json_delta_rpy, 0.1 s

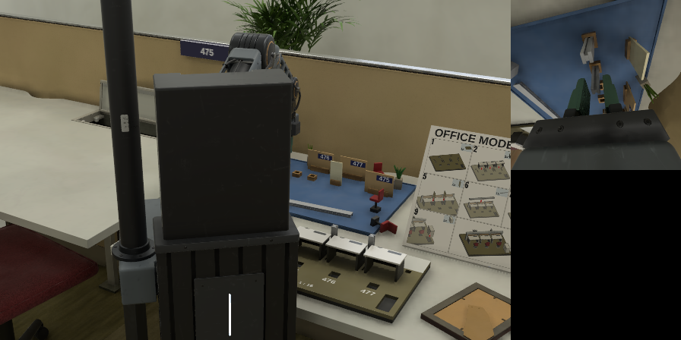R 575 -270 82, 0 0 -100, 76 -65 0, 24. Base. Camera -1267 136 812, 91 -16 -39, -17 -99 0

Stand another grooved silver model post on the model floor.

{"arm": {"grip": 0.00}}
